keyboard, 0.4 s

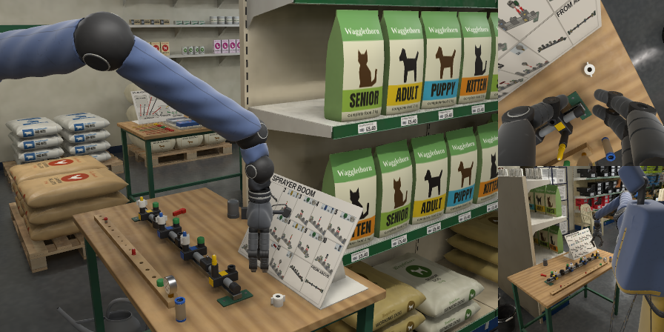R 21 607 1158, -1 100 0, -7 0 -100, 43, tips 0 -34 176, 15 32 178, -15 32 178. Base. Camera 1584, 0 28 96, 100 1 0

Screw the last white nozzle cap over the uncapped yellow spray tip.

> d36 f19 s15 q14
